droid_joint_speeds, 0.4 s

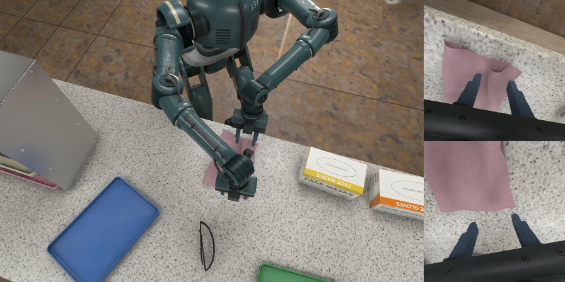R joints 102 27 -110 45 108 -88 55, 624 -288 60, 1 1 -100, 63 78 1, 60. L joints 106 -8 -107 74 -80 64 -139, 472 -155 34, 22 -18 -96, 64 77 1, 46. Torso joints 342. Camera 806 -447 891, -40 19 -89, 46 89 -1

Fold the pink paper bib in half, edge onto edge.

[0.00, 0.00, 0.00, -0.01, 0.00, 0.00, 0.00, 0.45, -0.08, 0.00, -0.07, 0.01, -0.08, -0.09, 0.03, 0.60, 0.000]
